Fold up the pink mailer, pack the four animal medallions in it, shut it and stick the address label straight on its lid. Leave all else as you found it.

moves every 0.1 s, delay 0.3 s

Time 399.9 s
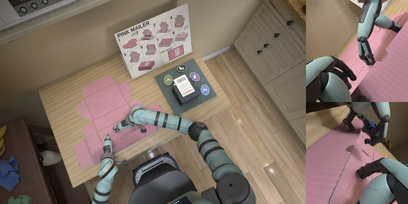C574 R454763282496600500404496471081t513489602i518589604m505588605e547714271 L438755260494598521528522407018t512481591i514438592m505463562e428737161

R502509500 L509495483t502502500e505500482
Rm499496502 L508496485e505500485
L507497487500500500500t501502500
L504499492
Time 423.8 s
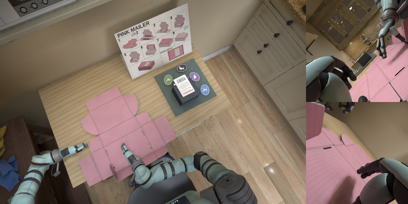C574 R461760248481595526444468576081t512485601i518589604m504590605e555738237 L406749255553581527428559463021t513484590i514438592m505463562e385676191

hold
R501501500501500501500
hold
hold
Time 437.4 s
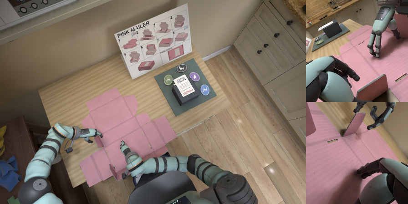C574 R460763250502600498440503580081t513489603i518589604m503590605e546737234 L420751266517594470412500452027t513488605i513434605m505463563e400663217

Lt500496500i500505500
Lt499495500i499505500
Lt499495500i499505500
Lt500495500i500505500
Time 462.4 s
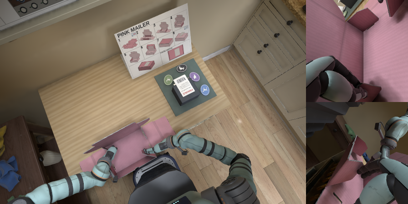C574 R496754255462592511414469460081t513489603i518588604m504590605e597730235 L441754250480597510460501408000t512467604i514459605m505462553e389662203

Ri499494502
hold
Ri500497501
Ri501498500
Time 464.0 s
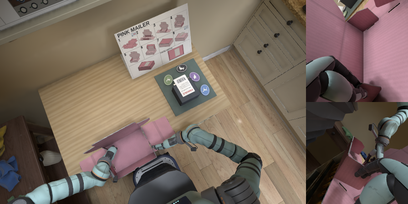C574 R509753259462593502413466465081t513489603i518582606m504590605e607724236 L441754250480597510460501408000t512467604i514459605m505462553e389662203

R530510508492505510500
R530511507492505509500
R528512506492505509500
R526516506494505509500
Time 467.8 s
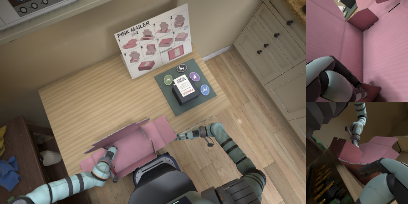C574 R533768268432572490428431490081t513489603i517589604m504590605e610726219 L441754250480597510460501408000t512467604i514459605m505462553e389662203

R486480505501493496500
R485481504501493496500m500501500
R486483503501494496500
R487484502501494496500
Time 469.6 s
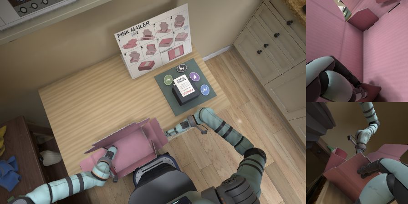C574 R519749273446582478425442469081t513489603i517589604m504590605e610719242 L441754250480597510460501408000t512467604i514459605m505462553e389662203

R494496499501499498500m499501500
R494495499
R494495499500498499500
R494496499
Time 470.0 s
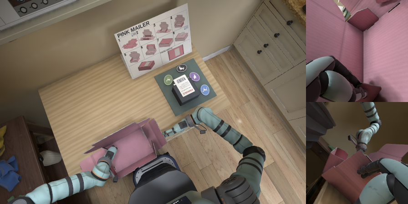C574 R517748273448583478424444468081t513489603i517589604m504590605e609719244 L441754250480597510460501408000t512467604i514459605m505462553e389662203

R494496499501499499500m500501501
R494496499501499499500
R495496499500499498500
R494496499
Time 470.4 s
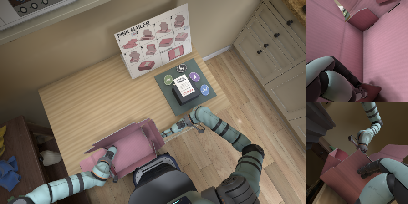C574 R515746272450583477424445466081t513489603i517589604m503590605e608719246 L441754250480597510460501408000t512467604i514459605m505462553e389662203

R494496499501499499500
R494496500501499499500m500500499
R493497499501499499500
R492497499
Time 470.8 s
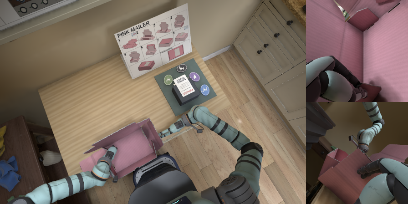C574 R513745272452584477423446465081t513489603i517589604m503590606e607718248 L441754250480597510460501408000t512467604i514459605m505462553e389662203

R499499500i501501500m499505499
hold
Rm499506499
hold
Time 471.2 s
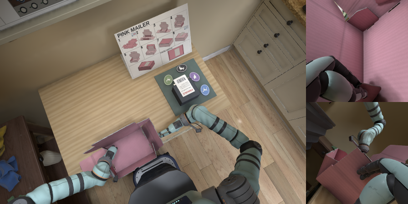C574 R511744272452585478424447463081t513489603i517589604m504586606e605718250 L441754251480597510460501408000t512467604i514459605m505462553e389662203

Rm499506498
R498499499i499500500
R498499499500500499500m499506498
R499499499 L499505498
R500499500m500506499 L499504499
R500499500m500506499 L499503499
L499502498
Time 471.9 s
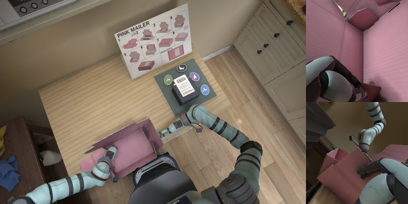C574 R512745272453585478423448463081t513489603i518589604m503588605e606718249 L441754250480597510460501408000t512467604i514459605m505462553e389662203

R500499499 L499501498
Rm499503499 L500500498
Rm499501499 L500500499
L500500499
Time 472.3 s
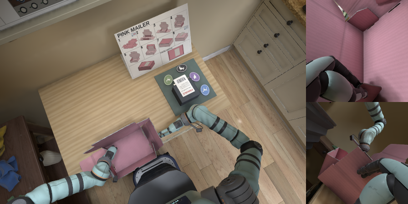C574 R512745273453585478423448463081t513489603i517589604m504592605e606717249 L441754250480598510460501408000t513467604i514459605m505462553e389662202

Rm499500500
Rm500500501
Rm500499501
hold
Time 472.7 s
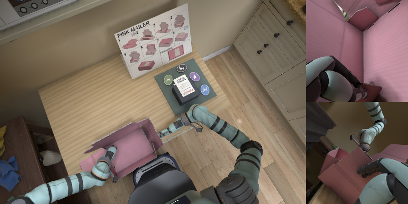C574 R512745273453585478423448463081t513489603i517589604m503592604e606717249 L441754250480598509460501408000t513467604i514459605m505462553e389661202

R501499498m501499500
Rm501499500
Rm501499500
hold
Rm500499500
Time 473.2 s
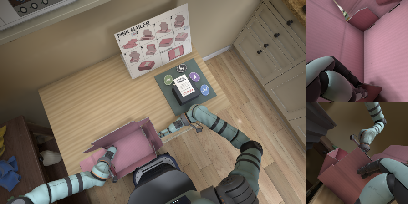C574 R512745272453585478423448463081t513489603i517589604m503591605e606717249 L441754250480598509460501408000t513467604i514459605m505462553e389661202

hold
R499498499
R497498498500499499500
R496497498
R495497498m500501500
R494496498501500499500
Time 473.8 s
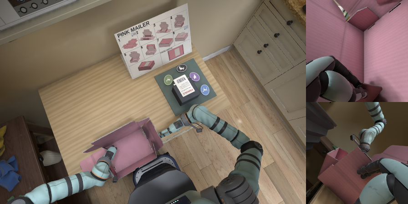C574 R512745272453585478423448463081t513489603i517589604m504589605e606717249 L441754250480598509460501408000t513467604i514459605m505462553e389661202

R494496498
R495496498m500502499
R495496498500499499500
R495497498
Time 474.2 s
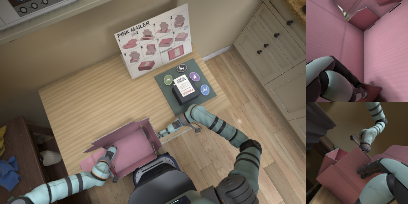C574 R510744272455586477422449462081t513489603i517589604m504589605e605717251 L441754250480598509460501408000t513467604i514459605m505462553e389661202

R495497499501499499500
R494497499
R494498498
R494498498501499499500m499501500
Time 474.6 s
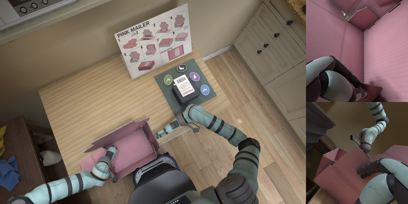C574 R508743271456587477422450462081t513489603i517589604m504589605e604717253 L441754250480598509460501408000t513467604i514459605m505462553e389661202

R494497498
R495498498500499499500
R495498498500499499500
R494498498501500499500
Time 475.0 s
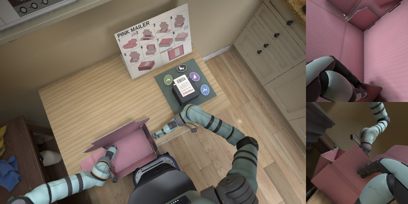C574 R505743271457588478422452460081t513489603i517589604m504590605e602717254 L441754250480598509460501408000t513467604i514459605m505462553e389661202

R494498498501500499500m500501501
R494498498501499499500
R494498498501499499500
R494498498
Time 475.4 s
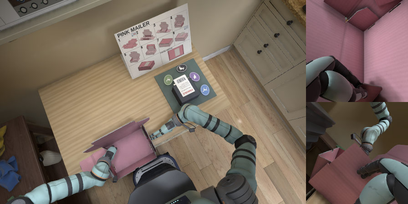C574 R503742271459588478422453459081t513489603i517589604m503590605e600717256 L441754250480598509460501408000t513467604i514459605m505462553e389661202

R494497498500500498500
R494497498501500498500m500501499
R494497498501500499500
R494497498501500499500
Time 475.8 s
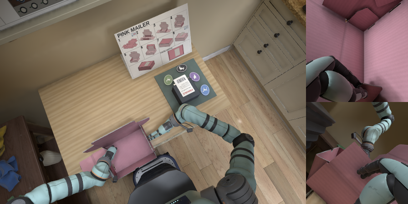C574 R500742270460589478422455457081t513489603i517589604m504589606e598717258 L441754250480598509460501408000t513467604i514459605m505462553e389661202

R494497498m499503499
R494497498500500499500
R494497497501500498500i501501499
R494498497
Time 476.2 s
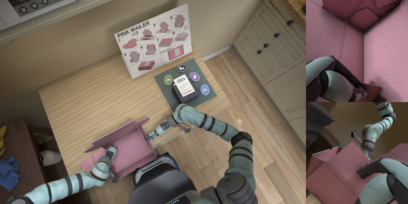C574 R498741270462590479421457457081t513489603i517588604m504588605e596717260 L441754250480598509460501408000t513467604i514459605m505462553e389661202

R494498497501500499500m500505499
R494498497501500498500i500502499
R493498497501500498500m499506499
R493498497501500498500m499507499
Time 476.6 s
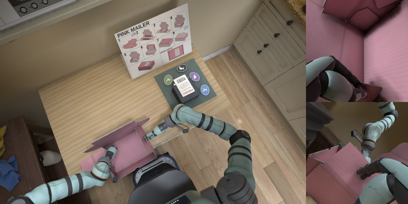C574 R495741269464591480420459456081t513489603i518587605m503587605e594717261 L441754250480598509460501408000t513467604i514459605m505462553e389661202

R494498496501500498500
R494498496502500498500
R494499496502500497500m500505500
R494500496m500505500
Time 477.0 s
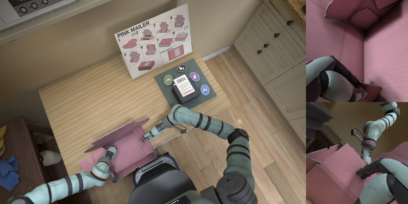C574 R493740269466592481419462456081t513489603i518586605m503588605e592716263 L441754250480598509460501408000t513467604i514459605m505462553e389661202

R495500496501500498500m500504500
R495500496502500497500
R495501496502500497500m500501500
R495502496501500497500
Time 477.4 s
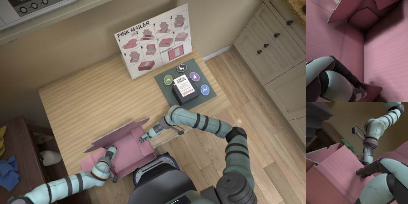C574 R491740268469594483418465455081t513489603i518586605m503592605e590716265 L441754250480598509460501408000t513467604i514459605m505462553e389661202

R496502496501500497500m501500500
R496502496502500498500
R497503496502500498500
R498502497501500498500m501500500
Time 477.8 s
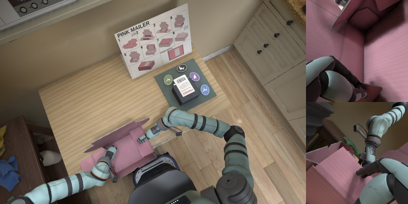C574 R489741267473595485416469455081t513489603i518586605m503592605e588715266 L441754250480598509460501408000t513467604i514459605m505462553e389661202

R499501498
hold
Rm501500500
Rm501499500
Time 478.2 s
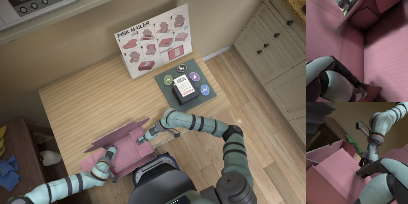C574 R487742266476596487415472455081t513489603i518586605m503591605e586716267 L441754250480598509460501408000t513467604i514459605m505462553e389661202

R499501499501499499500
R498503498501499498500
R498504498501500497500
R498505498
R498505498501500498500m500499500
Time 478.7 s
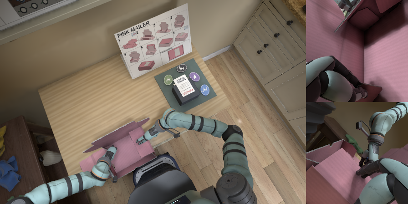C574 R487743265476596487415472454081t513489603i518586605m503591605e586716267 L441754250480598509460501408000t513467604i514459605m505462553e389661202

R498507497502499497500m500499501
R500499499500500500500i500504499 L500499499500500500500
R500497499500500499500i500505498
hold
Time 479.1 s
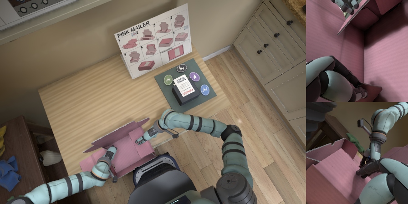C574 R486744265478597488415474454081t513489603i518586605m504590604e584716267 L441754250480598509460501408000t513467604i514459605m505462553e389661202

Ri500501499
R501500499
Rm500501500
Rt500501500i500497501m500499500
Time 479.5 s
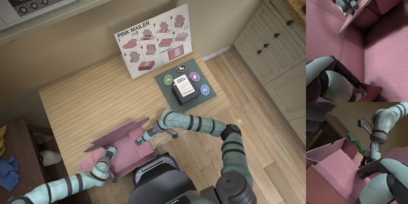C574 R486744265478597488415475454081t513489603i518590604m504588605e584716268 L441754250480598510460501408000t513467604i514459605m505462553e389661202

R501500497500500499500t500505501i500495502m500496500
R501500495498501499500
R502500495496502500500
R504499495495502500500m501496500
R504499495495502500500
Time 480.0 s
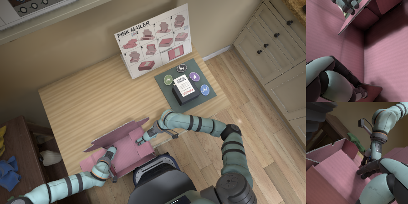C574 R486744264479597487414475454081t513492604i518586605m503588605e584715268 L441754250480598509460501408000t513467604i514459605m505462553e389661202

R503499496495502501500m501496501
R503499496495503501500m501497501
R503499495495503500500
R503498494495502501500
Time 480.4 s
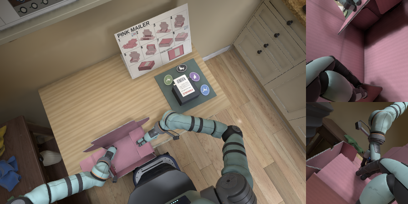C574 R487744262477596481413471459078t513494604i518584606m503585605e586716266 L441754250480598510460501408000t512467604i514459605m505462553e389661202

R503498494495502501500
R503499494495502501500
R503499495495502501500
R503500495495503501500m500501500
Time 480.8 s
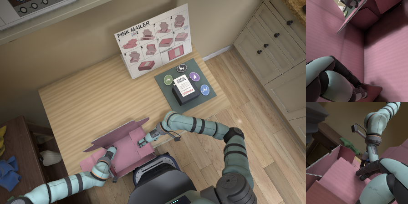C574 R488743260475593475412467465077t513494604i518584606m504583605e588717264 L441754250480598510460501408000t512467604i514459605m505462553e389661202

R503500494495503500500
R503500494496503500500
R502500494496503501500
R502500493495503501500
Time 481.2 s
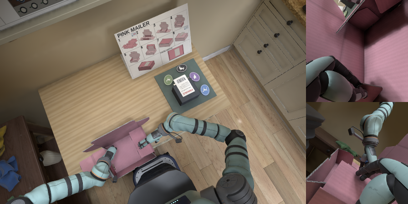C574 R489743258472591469411463472077t513494604i518584606m504584605e590718262 L441754250480598510460501408000t512467604i514459605m505462553e389661202

R502500493495503500500
R503500494496503500500
R503500495496503501500
R503501495496503501500
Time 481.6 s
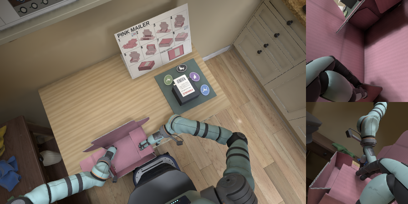C574 R490743256470588464411461478078t513494604i518584606m504585605e592720259 L441754250480598510460501408000t512467604i514459605m505462553e389661202

R502500494496503500500m500499500
R502500494496503500500
R502500494496503500500
R502499493495503501500
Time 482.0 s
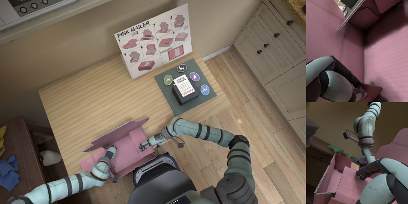C574 R491744254467585460410458485078t513494604i518584606m504585605e594721256 L441754250480598510460501408000t512467604i514459605m505462553e389661202

R503499493495503501500
R503499494496503500500m500498500
R502500495496503500500
R502500494496503501500
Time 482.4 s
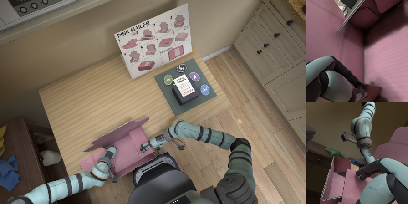C574 R492744251464582456410457493078t513494604i518584606m504585605e596722253 L441754250480598510460501408000t512467604i514459605m505462553e389661202

R502500494496504501500
R502500494496504501500
R502500494496503501500
R502500494495503502500
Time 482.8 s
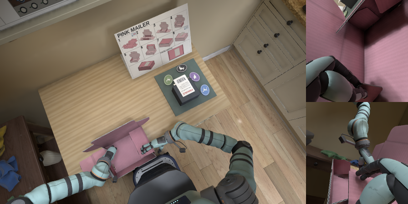C574 R492744249461579452411455500078t513494604i518584606m504584605e598723249 L441754250480598509460501408000t512467604i514459605m505462553e389661202

R502501493495503503500
R502501493496503503500m499499501
R502501494496504502500
R502501494495504502500
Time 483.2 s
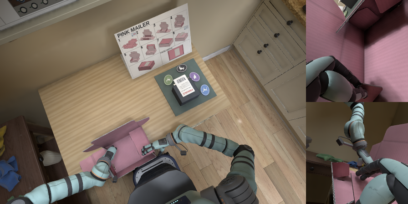C574 R493744246456574449412453508078t513494604i518584606m504584605e600725245 L441754250480598509460501408000t512467604i514459605m505462553e389661202

R501501494495503503500
R500502495497503504500m500497501
R499502496498504504500
R498502496498504505500m501497500
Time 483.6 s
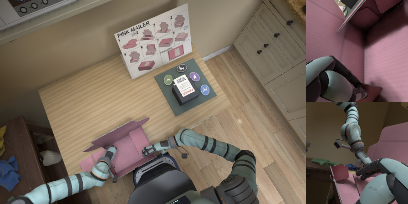C574 R493744244450568447415450517078t513494604i518584606m503586605e602726239 L441754250480598510460501408000t512467604i514459605m505462553e389661202

R498502496499503505500m501497500
R497502496500502504500
R498502497500502503500
hold
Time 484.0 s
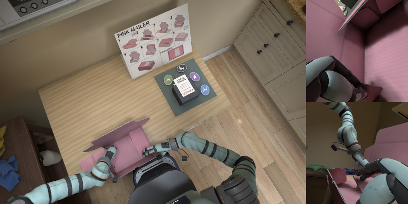C574 R493745243442562448420445523078t513494604i518584606m503584606e602729232 L441754250480598509460501408000t512467604i514459605m505462553e389661202

hold
R500500499500500500500t500503500i500499500m499497500
R499499501500498501500t500506500i500493500m499495500
R498498502501496502500t500506500i500491500
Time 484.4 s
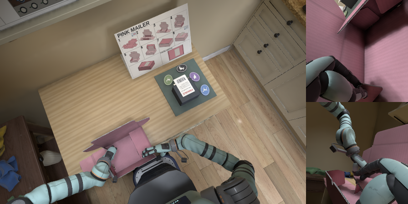C574 R492746242438560450423441525077t513494604i518584606m504584605e601731227 L441754250480598510460501408000t512467604i514459605m505462553e389661202

R498497503502496502500t500506500i500497499m499495500
R498497504503496502500t500505500i500497499m499495500
R498497503503495502500i500498500m499495500
R498497503503495502500t499505500m500499500
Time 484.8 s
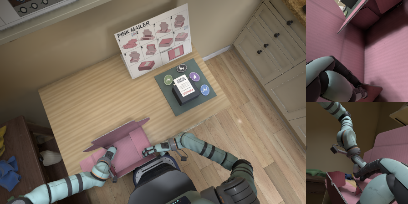C574 R491746243438559448424439522066t513500604i518577606m504581605e599731228 L441754250480598510460501408000t512467604i514459605m505462553e389661202

Rt500519499i500489500m500495500
Rt501529497i500483499m500492500
Rt501519499i500489500m500494500
Rt500511498i500491499m500490499
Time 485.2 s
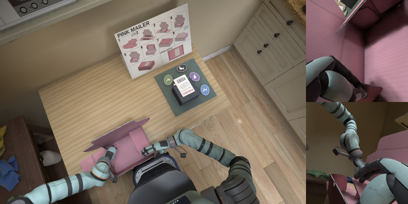C574 R490745245440559446425436514059t513504604i518574605m504578605e597732232 L441754250480598510460501408000t512467604i514459605m505462553e389661202

Rt499491502i500506501m500497500
Rt498485502i500510501m499500500
R500499500t498484501i500512500
Rt499490500
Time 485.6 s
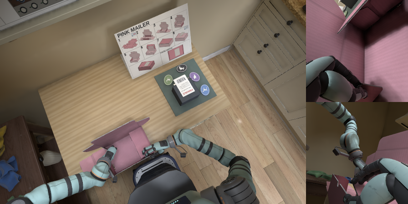C574 R490745245440559447424436514027t515526603i518560605m504571605e597732232 L441754250480598510460501408000t512467604i514459605m505462553e389661202

R500499499m500501500
Rt500497500m500501500
Rt500497500m500500501
Rt500495500i500503500m500502500
